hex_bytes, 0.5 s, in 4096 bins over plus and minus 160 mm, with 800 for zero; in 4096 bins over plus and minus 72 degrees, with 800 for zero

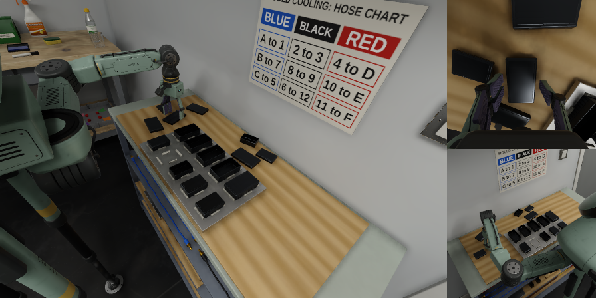R -187 503 816, 0 100 0, 86 0 -52, 69. Base. Camera 1392, 5 65 76, 100 -7 0

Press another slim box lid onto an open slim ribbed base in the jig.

7FF80285A80080080099A800800800
